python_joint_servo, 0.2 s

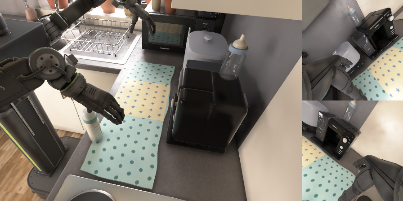R joints 118 57 -97 114 83 -73 60, 516 -187 222, -1 12 -99, 100 4 0, 81, tips 13 -10 103, 18 89 104, 3 89 105, -11 90 102, -24 88 86. L joints 129 62 -100 107 88 -81 46, 512 269 275, 0 0 -100, -100 0 0, 81, tips 13 10 103, 18 -89 104, 3 -90 105, -11 -90 102, -24 -88 86. Torso joints 704. Camera 709 -511 615, -13 71 -69, 98 21 3
right.servo_j([2.067, 0.994, -1.701, 1.986, 1.456, -1.270, 1.046])
right.gripper.move(0.081)
right.move_thumb(0.013, -0.010, 0.103)
right.move_index(0.018, 0.089, 0.104)
right.move_middle(0.003, 0.089, 0.105)
right.move_ring(-0.011, 0.090, 0.102)
right.move_little(-0.024, 0.088, 0.086)
left.servo_j([2.243, 1.076, -1.752, 1.871, 1.536, -1.415, 0.796])
left.gripper.move(0.081)
left.move_thumb(0.013, 0.010, 0.103)
left.move_index(0.018, -0.089, 0.104)
left.move_middle(0.003, -0.090, 0.105)
left.move_ring(-0.011, -0.090, 0.102)
left.move_little(-0.024, -0.088, 0.086)
torso.move(0.704)

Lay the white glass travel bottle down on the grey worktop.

right.servo_j([1.999, 1.124, -1.677, 1.993, 1.538, -1.128, 0.948])
